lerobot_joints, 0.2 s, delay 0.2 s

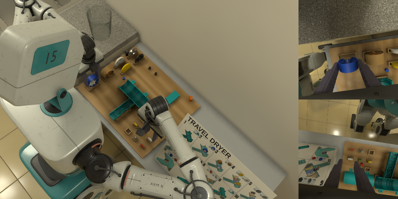R joints 107 63 -89 136 -74 95 -105, 304 -224 157, 0 0 -100, 1 100 0, 34. L joints 100 52 -100 135 92 -84 -9, 315 180 77, 0 0 -100, 100 -2 0, 57. Torso joints 362. Base. Camera -56 -466 1279, 37 29 -89, 72 -69 7
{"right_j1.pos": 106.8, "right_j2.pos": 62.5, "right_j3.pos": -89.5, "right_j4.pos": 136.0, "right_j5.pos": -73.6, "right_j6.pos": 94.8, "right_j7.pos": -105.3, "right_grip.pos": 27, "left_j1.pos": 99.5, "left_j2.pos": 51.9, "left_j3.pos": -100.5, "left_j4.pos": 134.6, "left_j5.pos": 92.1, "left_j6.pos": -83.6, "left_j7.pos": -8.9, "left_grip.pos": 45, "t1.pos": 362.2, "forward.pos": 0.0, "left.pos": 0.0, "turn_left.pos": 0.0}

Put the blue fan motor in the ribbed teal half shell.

{"right_j1.pos": 106.9, "right_j2.pos": 62.5, "right_j3.pos": -89.4, "right_j4.pos": 136.0, "right_j5.pos": -73.5, "right_j6.pos": 94.9, "right_j7.pos": -105.3, "right_grip.pos": 27, "left_j1.pos": 104.7, "left_j2.pos": 40.1, "left_j3.pos": -96.4, "left_j4.pos": 124.9, "left_j5.pos": 101.2, "left_j6.pos": -86.2, "left_j7.pos": -7.2, "left_grip.pos": 37, "t1.pos": 361.6, "forward.pos": 0.0, "left.pos": 0.0, "turn_left.pos": 0.0}
